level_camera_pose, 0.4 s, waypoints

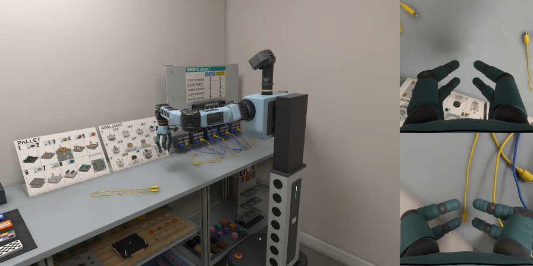R 433 569 2173, 0 100 -4, -99 0 -10, 17, tips 19 -16 109, 19 17 109, -19 17 109, -19 -17 109. L -217 465 1481, -1 100 0, -37 0 -93, 24, tips 18 20 131, 19 -20 131, -19 -20 131, -19 20 131. Base. Camera 626, -1 25 97, 100 2 0
R608642793500600496401500490017t500500500i500500500m500500500r500500500 L446616620499600500463500407024t500500500i500500500m500500500r500500500 B500500500

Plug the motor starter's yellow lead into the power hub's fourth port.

R609648794500600497400500492017 L446616620499600500463500407025i500499500m500500499r500501500
